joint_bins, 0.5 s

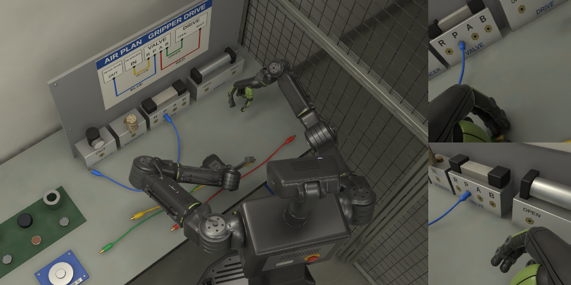R joints 67 4 -32 38 68 -85 -10, 597 -20 115, -50 32 -81, 73 65 -20, 30, tips 15 25 124, 24 70 125, 6 70 125, -10 40 66, -21 39 59. L joints 77 33 -114 127 23 -92 135, 400 104 15, 14 -15 -98, -90 -42 -6, 9, tips 15 -35 124, 24 -60 125, 6 -59 124, -10 -40 66, -21 -39 59. Torso joints 466. Base. Camera -437 437 1856, 45 -17 -88, -23 -97 6

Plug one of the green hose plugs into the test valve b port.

127 129 128 131 128 127 129 80 128 128 128 128 128 128 128 128 128 128 128 128 128 128 128 129 129 130 132 130 124 129 74 128 136 128 128 121 128 128 120 128 128 128 128 128 128 128 128 128 128 128
